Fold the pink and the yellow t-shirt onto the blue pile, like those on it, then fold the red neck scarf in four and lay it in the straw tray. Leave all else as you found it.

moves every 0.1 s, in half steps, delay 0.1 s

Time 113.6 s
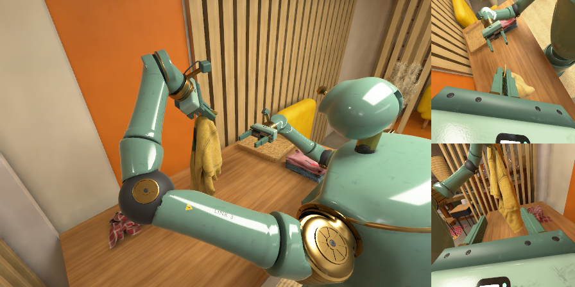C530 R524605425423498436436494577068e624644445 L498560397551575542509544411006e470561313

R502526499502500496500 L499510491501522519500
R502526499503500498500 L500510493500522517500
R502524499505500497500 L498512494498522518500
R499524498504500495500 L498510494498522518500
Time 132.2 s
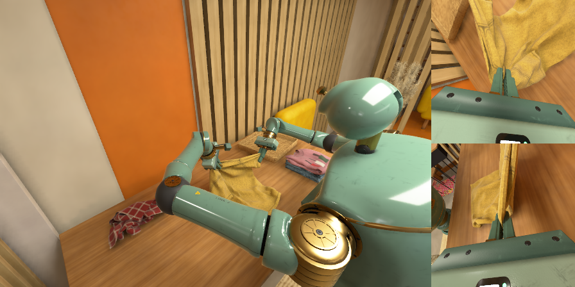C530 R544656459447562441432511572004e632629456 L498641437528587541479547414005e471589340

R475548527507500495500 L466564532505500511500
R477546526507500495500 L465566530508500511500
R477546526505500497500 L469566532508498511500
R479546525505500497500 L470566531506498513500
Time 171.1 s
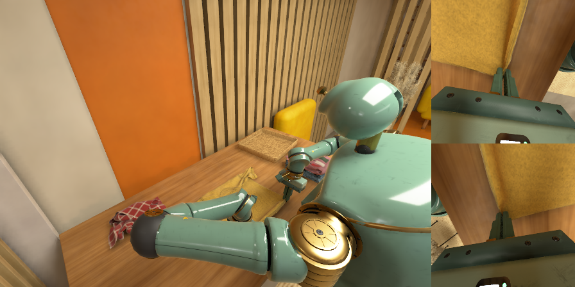C530 R571679416480598494429490570002e640630455 L519677371509599513565504424006e464594317

R506524501500500500511
R503512498500500500521 L502510496500500500513
R500504497 L502504496
R499500498500500500503 L502500499500500500503
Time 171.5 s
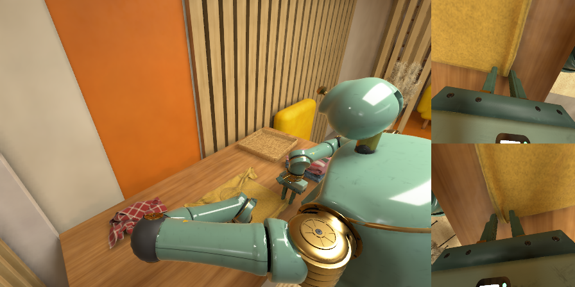C530 R572680416480598494429490570026e641630455 L519678370509599513565504424026e464595316

R497484500497500500500 L500488500500500497500
R495468503494500499503 L500472503498500494503
R492460506492500499500 L499462506497500492500
R487460506492500499500 L495460511497500492500
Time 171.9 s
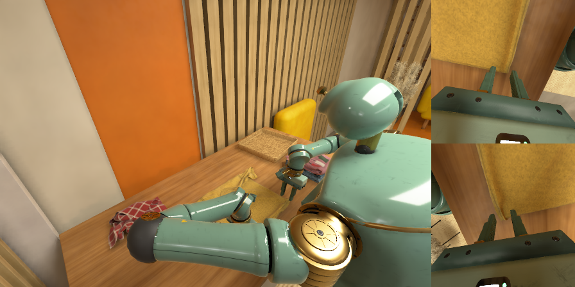C530 R571673416481598492429492570032e640628456 L519672370512598512565501424032e463592314

R476468512494500502500 L488466521500500493500
R465478520495500503500 L482476533504500495500e503476500
R451484527495500503500 L474486550504500495500e503482510
R437486535496500505500 L465490564504500495500
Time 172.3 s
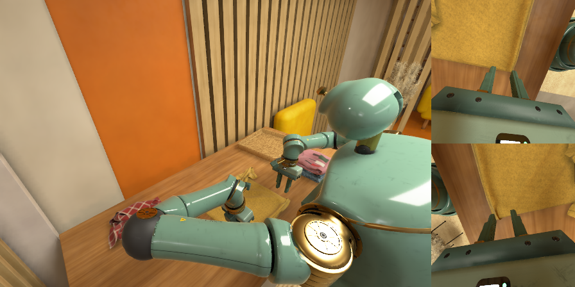C530 R564665419480597487429495571032e636624458 L515663376517598513565499424032e463586312

R427490542496500505500 L462492574505500497500
R424494544498500504500 L462494578505500497500
R422498546498500504500 L462498578505500497500
R426504540497500507500 L462506571503500498500
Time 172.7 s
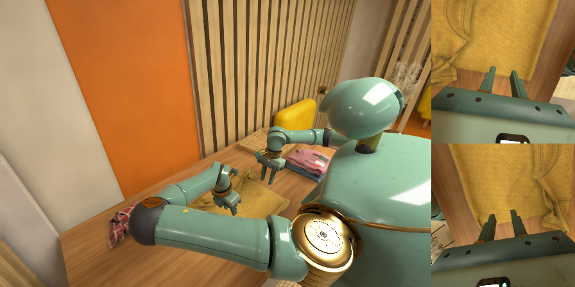C530 R545661430477596483429495571032e622621459 L506659395521597516565499424032e465585321

R431514534e450504491 L465514564
R435524533e447506488 L466520563
R437534532 L468532562
R437544532 L468544562
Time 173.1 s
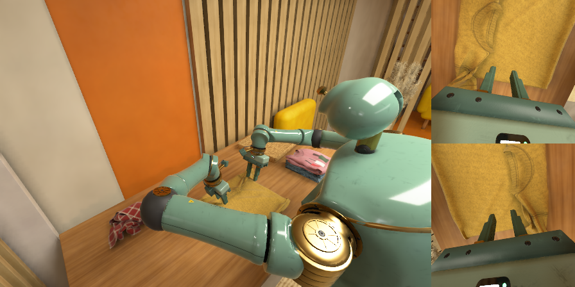C530 R532663436475595482429495571032e614621458 L499661408521596516565499424032e466587328

R438554530 L468554562
R442556526 L469556556
R467540516 L482538533
L496518508503500500500
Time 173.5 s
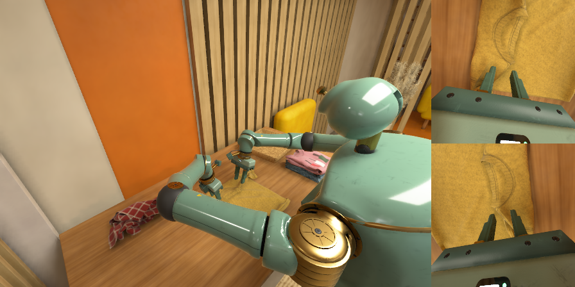C530 R519672443475595482429495571032e601623453 L492670421522596516565498424032e471595341

L500510500
hold
hold
L500510497
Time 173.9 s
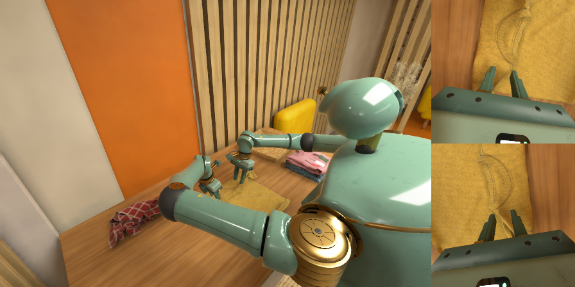C530 R519672443475595483429494571032e601623453 L492670421521596517565499424032e471595341

hold
hold
R500508497
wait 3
R497528500500500500503 L502528506500500500503
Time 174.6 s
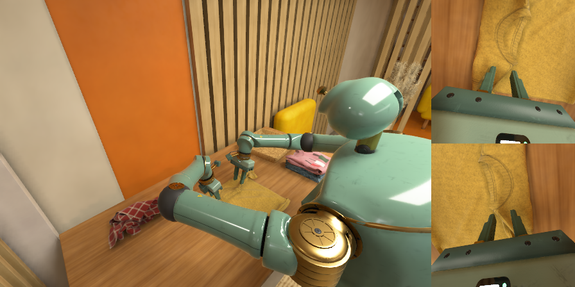C530 R519672442475595483430494571032e601623453 L492670421521596517565499424032e471595340

R496546501500500500496 L504544512500500500496
R497548500 L504546512
R499538498 L503538508
R499528498 L501528502
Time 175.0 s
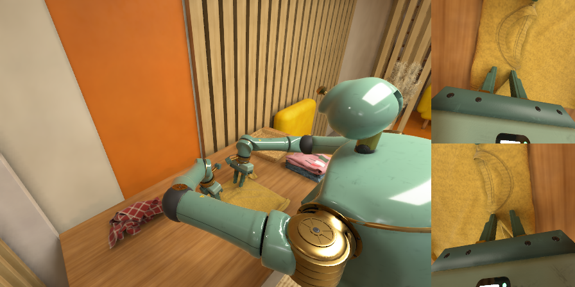C530 R518678442475595483429494571028e601626451 L492676423522596517565499424028e473599343

R499524498 L501522502
R500520500 L500518500
R500516500 L502514499
L502512499
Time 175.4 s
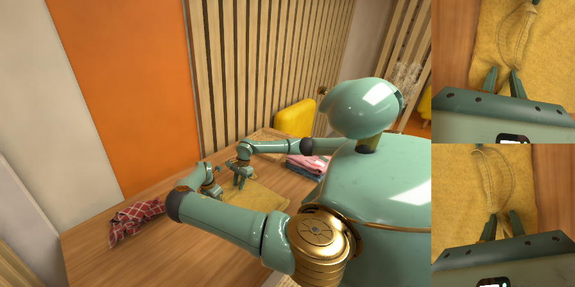C530 R518682442475595483430494571028e600627450 L492679424521596517565499424028e473601344

R502512499
hold
hold
R500512503500500500493 L498512501500500500493
R496510505499500498490 L498512504500500500490
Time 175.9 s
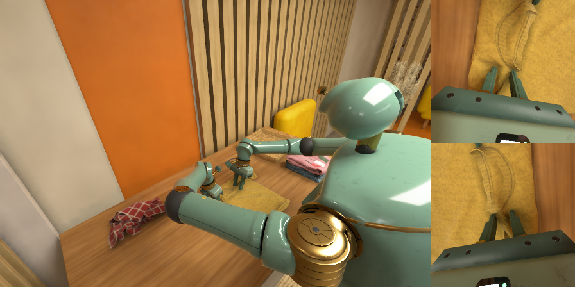C530 R518682442474595483430494571028e601627450 L492680424521596518565499424028e473601344

R496510505499500498494 L498512504
R496512505500500500491 L497512502499500498492
R496512505 L497512502
R496512505500500500497 L497512502500500500496
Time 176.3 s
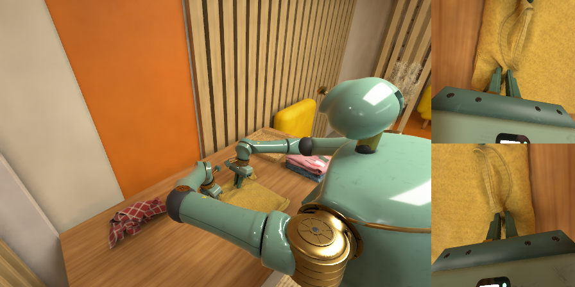C530 R517682443475595483429494571010e599627450 L491679424522596517565499424012e474601345

R496512505 L498512504
L498512504
R498512504 L495512503
R498510504
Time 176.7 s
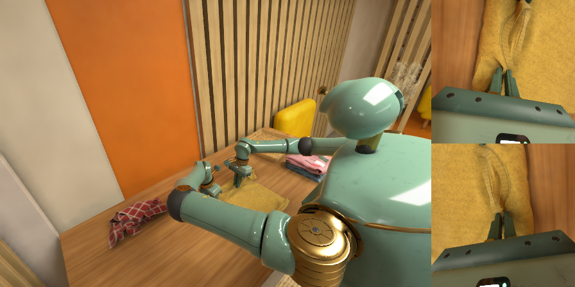C530 R516682444475595482429494571007e599626450 L491679425522596517565499424009e474601345

R497508502 L497510502
R497506502 L498508501
L500508500
hold
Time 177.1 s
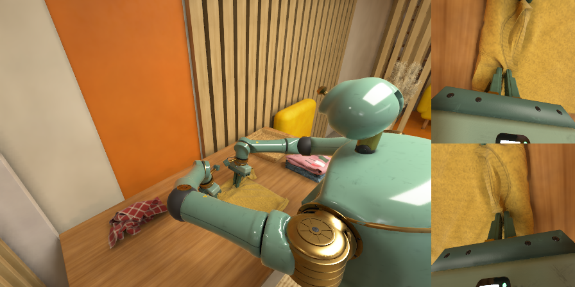C530 R516681445475595482429494571006e598626450 L490679426522596517565499424008e474601346

hold
R496498505499500498500 L496500505497500500500
R494488512495500496500 L494490509495500496500
R495486513494500495500 L495486511494500495500
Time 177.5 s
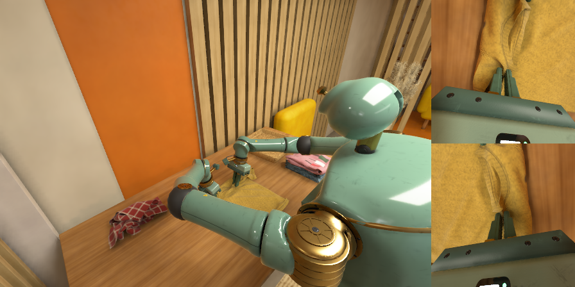C530 R515680446476595482429496571006e597625450 L490678427522596516565497424008e475601346

R494486512494500495500 L494486512495500496500
R495486511497500495500 L495484511495500496500
R495484511497500495500 L494484509495500496500
R497494507 L497494507498500497500
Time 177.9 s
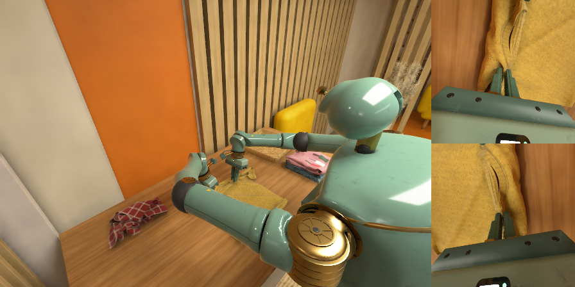C530 R514674448480595478429502571006e593620450 L488673429526596512565492425008e477599350

hold
hold
hold
R502508499
R502514496e505512497 L504514495
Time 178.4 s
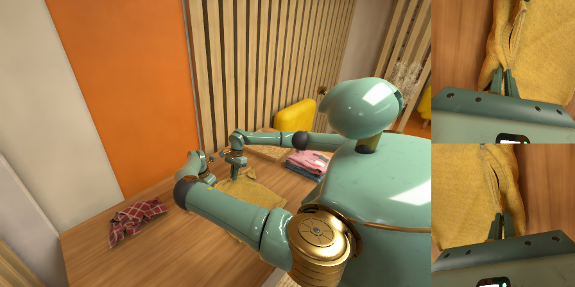C530 R513673449481595477429503571006e592618449 L488671430527596511565491425008e478598351

R506528488502500503500 L506528488502500503500
R508540484505500504500 L508538484506500505500
R511538485506500505500 L508536484506500505500
R511532485506500505500 L507532485505500504500
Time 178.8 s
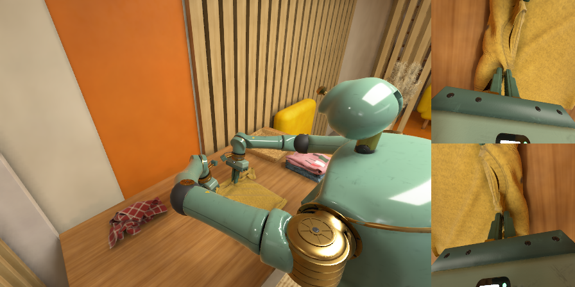C530 R515678447478595479429499571006e594622449 L489676427524596514565494424008e476600349

R510526486506500505500 L509526489505500504500
R509520489503500505505 L509520489505498504504
R511514487 L511516487
R512512489500500500511 L509512489501500502511
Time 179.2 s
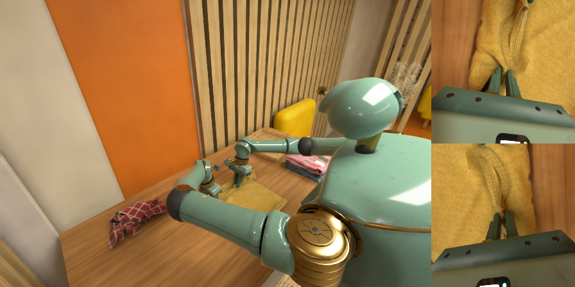C530 R517681444475595483429494571011e599627450 L491679425522596518566499425012e474601345

R510512490 L507510490
R507510490500500500512 L509510491500500500511
R507510490 L509510491
R507510493500500500512 L507510493500500500512
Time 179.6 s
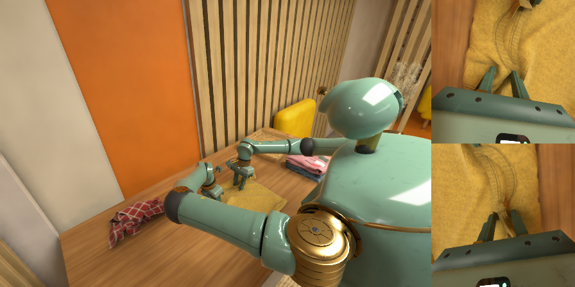C530 R519681442475595483429494571035e601628450 L493679423521596518566500425034e473601343

R505510494 L505510494
R502508496 L504506495
R502500499 L500500497
R502490499 L502492499
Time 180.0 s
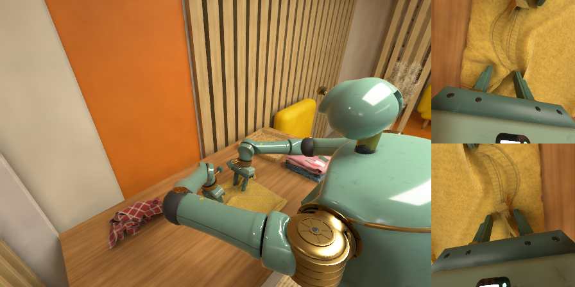C530 R519681441475595483430494571047e602628451 L494678422521596518566500425046e472600342

R500480497 L502482499
R500482497 L502482499
R500496500
R500506500
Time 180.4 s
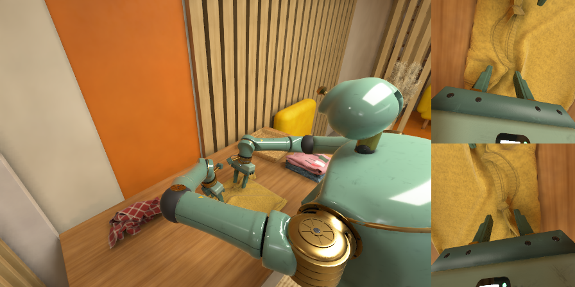C530 R520676441475595483430494571047e602626452 L494674422521596518566500425046e472597341

L500510500
hold
R500510500500500500497 L500510500500500500503
R497516502502500499507 L500516500498500501500
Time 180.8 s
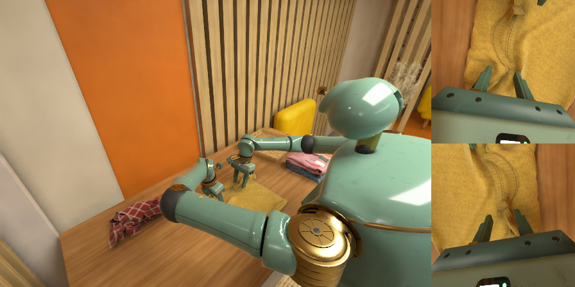C530 R519676441475595483430494571043e602625452 L494674422521596518566499425049e472597342

R495522503502500499497 L500522500498500501492
R498524504 L500522500
R499524506 L500522500498500501492
R498522504502500499500 L498522501
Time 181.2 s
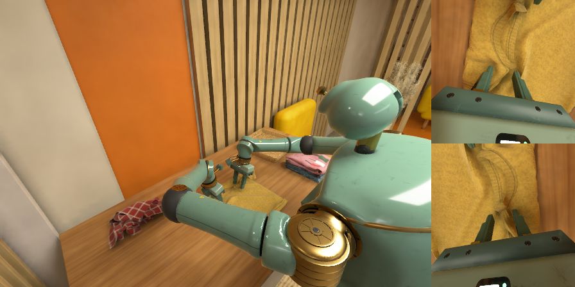C530 R519679442475595483429494571040e601626451 L494677422521596517566499425040e472598342

R498520501 L498520501
R498514501
R500510500500500500503
R502508499500500500503
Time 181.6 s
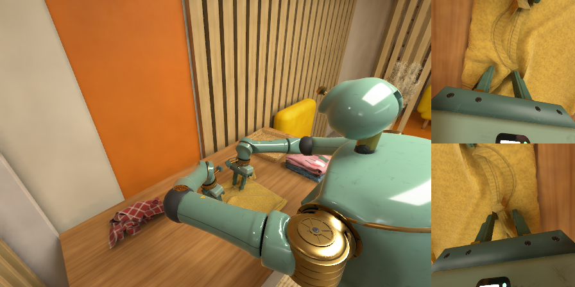C530 R518681442476596484429494571041e600626451 L493678422520597516566499425040e473600343

R502508499500500500494
hold
hold
R497508502500500500493 L500510503500500500492
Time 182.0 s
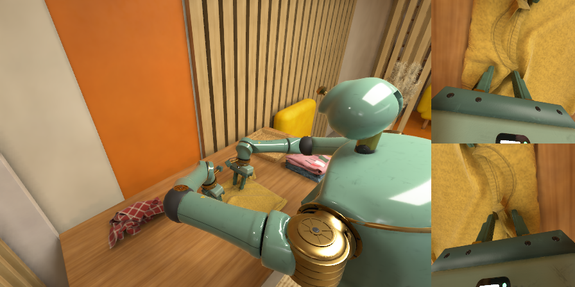C530 R518680442476596484429494571038e600626451 L493678422520597516566499425040e473600343

R495508503500500500485 L497510507500500500484
R495510503 L496508508
R496510505500500500490 L495508506500500500490
R498508504500500500490 L495508503501500502490
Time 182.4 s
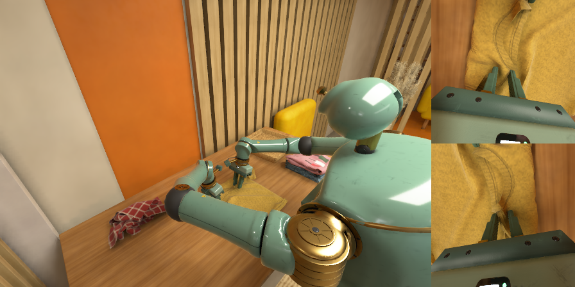C530 R517680443476596484429495571013e599626450 L492678424520597516566499425014e474600345

R498508504500500500496 L495508503501500502495
R497508502 L495508503
R497508502500500500495 L495510503500500500495
L497510502
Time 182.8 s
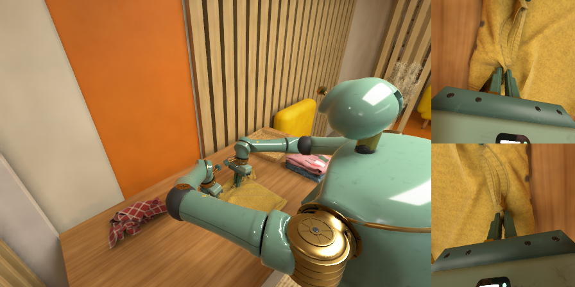C530 R516680444476596483429495571005e598625450 L491678425520597516566499425005e474600345

R498510501 L500508503
R500506503 L500506503
R501504502 L498504501
L498504501
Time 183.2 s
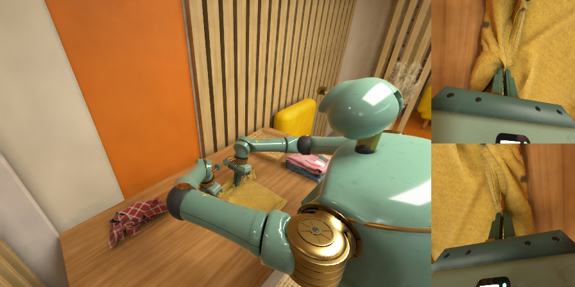C530 R516680445476596483429495571005e598625450 L491678425520597516566499425005e474600346

R500508500
R500508500
L502510499
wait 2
R495488511497500500500 L494488509498500497500
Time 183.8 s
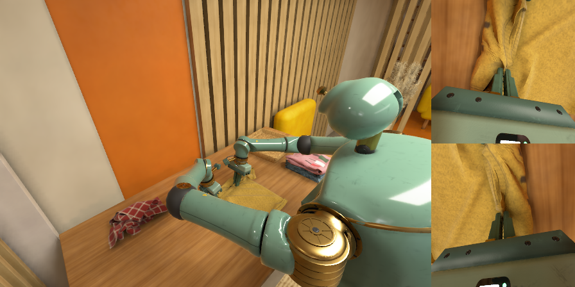C530 R516680445476596483429495571005e598625450 L491678425520597516566499425005e474600346

R488468521496500498500 L488466521497500495500
R483466524495500496500 L486466525497500495500
R483476524494500499500 L483476524497500495500
R482486527500500503500 L481484526502500499500
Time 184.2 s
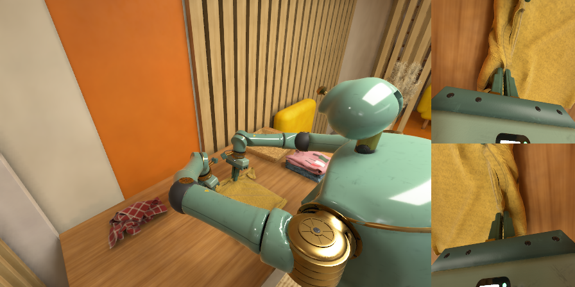C530 R513672449478595480429498571005e593618450 L488670430524596514566495425005e477597351

R482496527506500505500e487494495 L482494527507500507500
R481498528510500507500 L481498528510500510500
R478500531510500507500 L478500531510500507500
R477502533510502507500 L474502533510500507500
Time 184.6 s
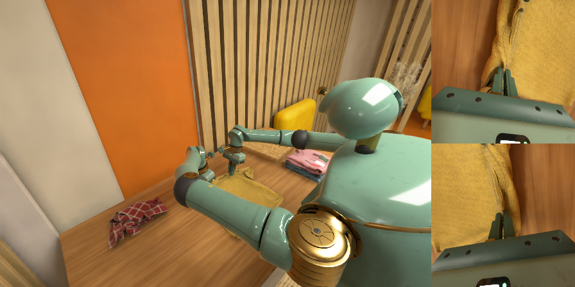C530 R509669456474595484429492570005e589616449 L484667436520596519565501424005e479596354

R479506532509502509500 L476506532509500509500
R487508519506500505500 L487508519
R496508505 L496508505
hold
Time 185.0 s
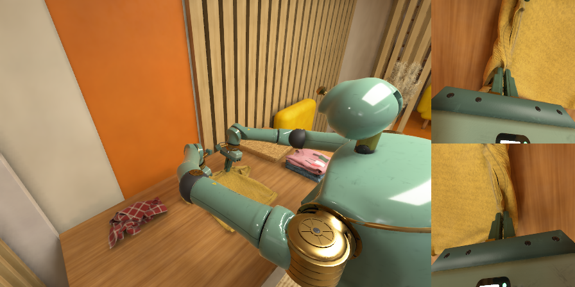C530 R504669461470595489430486570005e587615448 L479666442516596523565507425005e482597356

L499508498501500502500
L500508500
hold
hold
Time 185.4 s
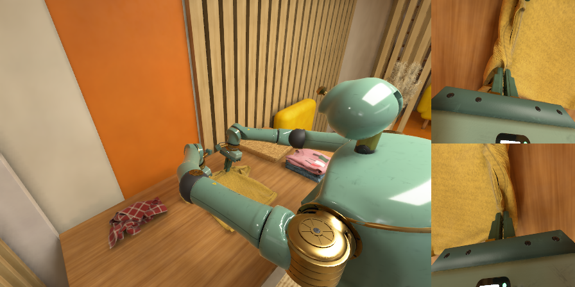C530 R504668461470595489430486570005e588615448 L479666442515596523565508425005e482597356

R500508500
R498508501501500502514 L500510500502500499515
R495510506502500503511 L496510505503500500511
R491510509502500503523 L491510509502500503512
R490510510502500503500 L493510510502500503500
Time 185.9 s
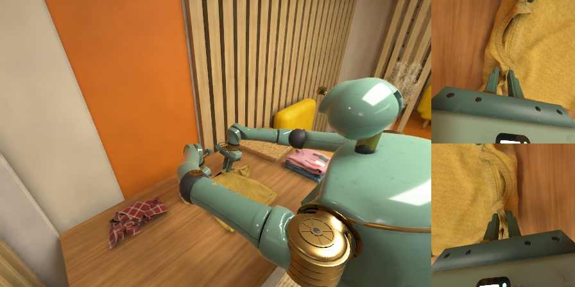C530 R504669462469594490430485570015e587615448 L479666442515596524565509425018e482597356

R488510511504500502521 L493510510504500502516
R490510510504500502500 L490510510505500504500
R493510507504500502500 L491510509
R498508504502500503500 L496508505
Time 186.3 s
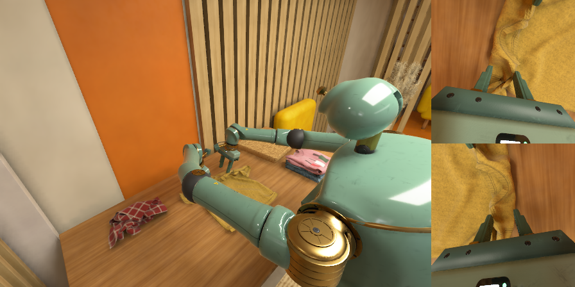C530 R501669464467594492431482570044e585614446 L476666445513596527565512425045e483598358

hold
hold
hold
R527492490499500496503 L508492470497500502503
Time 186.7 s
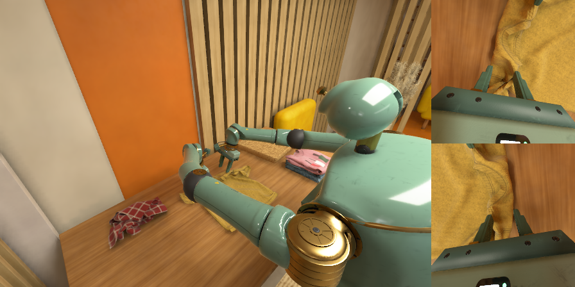C530 R501669465466594493431480569044e585614447 L476666445513595527565513425045e484599358

R558476481501500492496 L516474440492498503496
R570470475503500490500 L521470426491498501500
R569476473500500490500 L524480427491500501500e467454450
R565486474499500488500e549496524 L525486431488500501497
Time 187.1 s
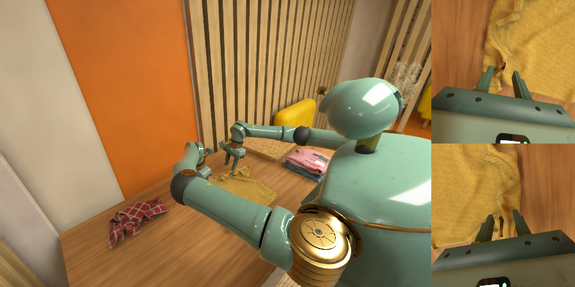C530 R513662461471595494430483569040e598613455 L479660433511597523565510425041e474589346

R565492471499500488495e544500520 L527488432488500501495
R564496469499502488500 L529496433488500501500
R563498468500502490500 L531500436488498501500
R562504466500500490500 L534508437491498501500
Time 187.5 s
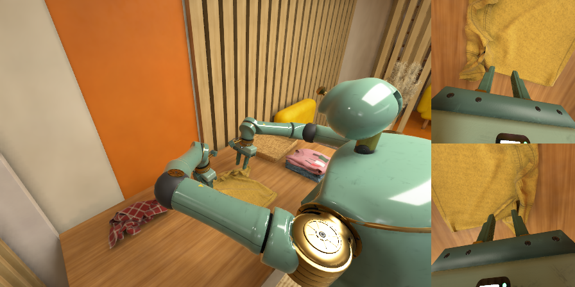C530 R527659455478597495430488570035e608613459 L485656419509598515565506425036e470582338

R561510464 L536512437493500500500
R560516460498500494500 L536516437
R560522457498500494503 L538520439494500499503
R559528456501498494500 L538526439493500500500
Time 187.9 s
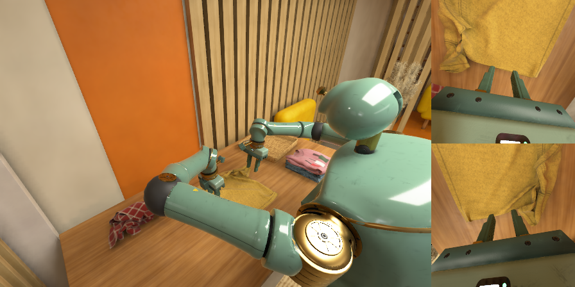C530 R539659448482598495429490570035e616613461 L492657407508599512566504425036e468581331

R559532456501498494496 L539530441494500502494
R558534454498500494500e537522496 L540532442496500501500
R555536453498500494500 L540538442494500499497
R556544451501500494500 L540546442493500500500
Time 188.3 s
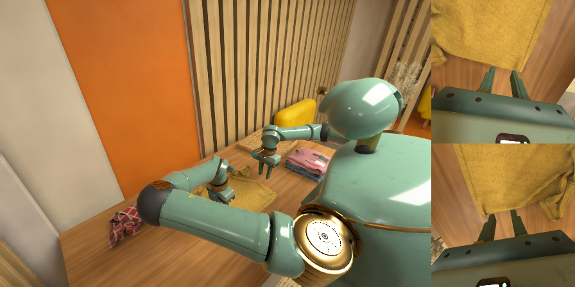C530 R552664439485599495429493570033e625617461 L501661394507599508566501425033e466581326

R551548451501500494500 L539546448
R531534471 L526532467
R510516490499500498500
R502510499
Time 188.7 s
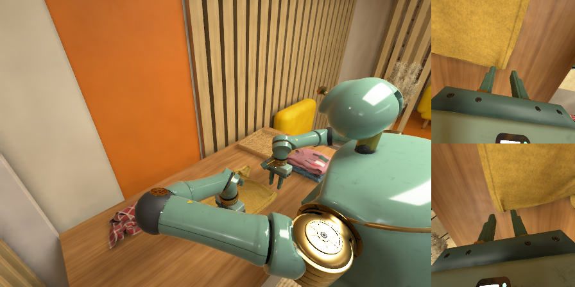C530 R562670430488599496429495570033e631621460 L508668383507600505566499425032e466584324

L500510500
hold
hold
R498534497502500499505 L498534504498500501505
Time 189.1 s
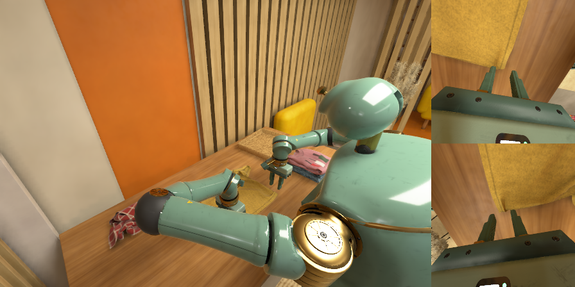C530 R562670430489599495429495570033e630621460 L508669383507600505566499425032e466584324

R495558496503500498500 L496558508497500502503
R495560496502500496500 L496560508495500503500
R496546498503500498500 L496546505498500504500
R499532498e494502499 L498534501
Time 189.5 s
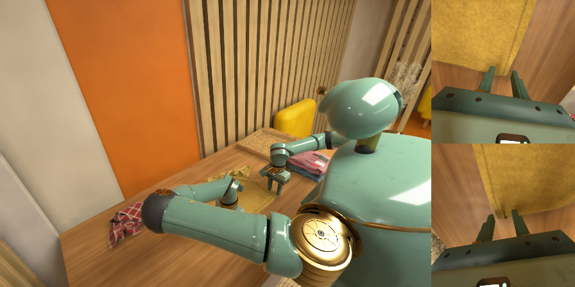C530 R561680429491600497429496570038e628625458 L507679385505600502566498425035e467590329

R500524500e498496501 L502526499
R500518500500500500500 L502520499
R502514499 L500514500
R502512499 L500512500
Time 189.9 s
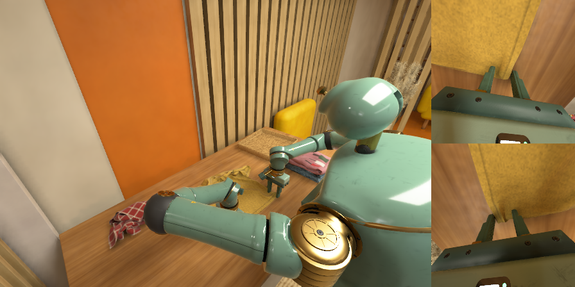C530 R561683429491600498429495570038e628625458 L507681385505600503566499425035e467591330

R500512500500500500497
R500512500500500500509
hold
hold
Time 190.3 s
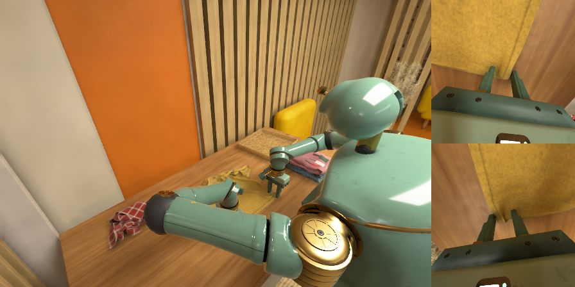C530 R561683429491600498429495570037e628625458 L507681385505600503566499425035e467592330

hold
hold
R500512503500500500493 L498512501500500500493
R496512505500500500490 L498512504500500500490
R496512505499500498494 L496512505500500500490
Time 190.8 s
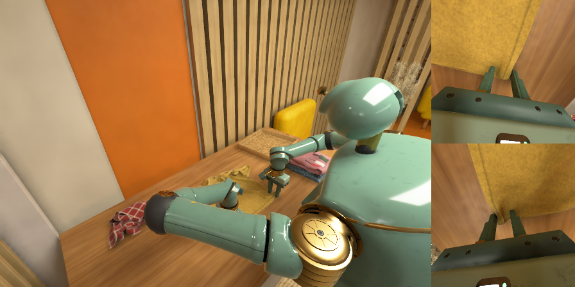C530 R560683430491600498429495570027e628625458 L507681385504600503566499425025e467592330

R496512505499500498490 L496512505499500498491
R496512505 L496512505
R496512505500500500496 L496512505500500500495
R496512505 L496512505
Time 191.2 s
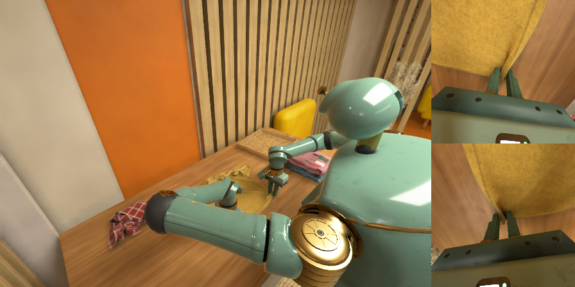C530 R560683431491600498429495570013e628624458 L506681386505600503566499425011e467592330

R495510503500500500495 L498512504500502500497
L498512504
R497510502 L497512502
R497510502 L497512502
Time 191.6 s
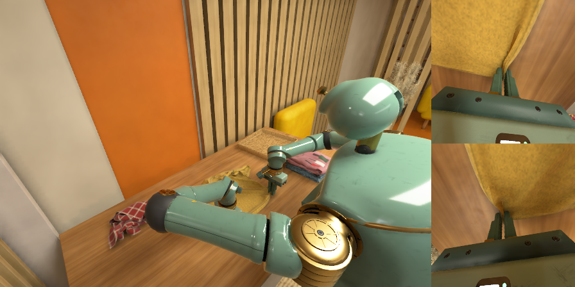C530 R559683431491600498428495570007e627624458 L505681387505600502565499424007e467591331

R497510502 L497512502
R498508504 L498510504
R498506504 L498508504
L498508501
